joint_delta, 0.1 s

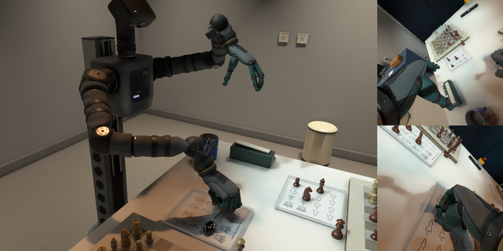R joints 60 41 -69 81 42 -58 45, 580 -198 5, 2 0 -100, 100 -1 2, 0, tips 18 35 106, 19 55 107, 6 43 71, -10 40 64, -21 39 57. L joints 101 20 -58 85 62 -108 54, 509 57 332, 0 0 -100, -100 0 0, 96, tips 15 12 123, 21 -106 124, 4 -106 125, -13 -107 122, -28 -104 102. Torso joints 630. Camera 816 -872 566, -45 81 -38, 87 49 2

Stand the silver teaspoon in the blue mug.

R513506507516510480497500t500505498i501496498m500500497r500500497l501501498 L500500500501500500500500
